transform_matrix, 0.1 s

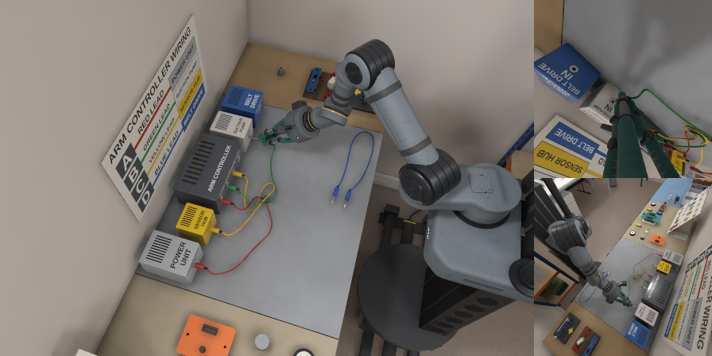R 668 -150 853, 69 -1 -72, -72 1 -69, 16. Camera 413 615 1963, 16 -48 -86, -95 -30 -1
matrix: -0.012 -0.720 0.694 0.668 -1.000 0.009 -0.009 -0.150 0.000 -0.694 -0.720 0.853; gripper: 0.016

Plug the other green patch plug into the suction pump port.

matrix: -0.013 -0.719 0.695 0.679 -1.000 0.009 -0.010 -0.150 0.002 -0.695 -0.719 0.854; gripper: 0.008
